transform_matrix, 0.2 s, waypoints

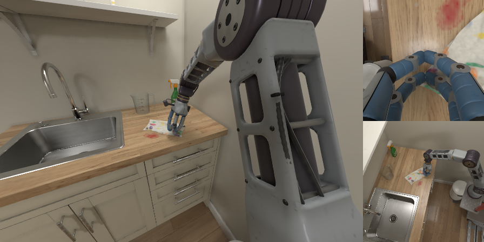R 866 77 966, -6 34 -94, 99 16 -1, 0, tips 18 -3 147, 18 6 148, -18 8 148, -18 -3 148. Base. Head -14 28. Camera 332 168 1294, 86 -22 -47, -25 -97 0
matrix: -0.148 0.987 -0.060 0.866 0.927 0.159 0.340 0.077 0.345 -0.006 -0.939 0.966; gripper: 0.000; thumb: 0.018 -0.003 0.147; index: 0.018 0.006 0.148; middle: -0.018 0.008 0.148; ring: -0.018 -0.003 0.148
base: 0.000 0.000 0.000
head: -0.249 0.486

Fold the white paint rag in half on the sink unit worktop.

matrix: -0.145 0.987 -0.068 0.863 0.926 0.159 0.342 0.070 0.348 -0.014 -0.937 0.961; thumb: 0.018 0.026 0.127; index: 0.018 -0.037 0.116; middle: -0.018 -0.033 0.118; ring: -0.018 0.037 0.117
head: -0.251 0.487
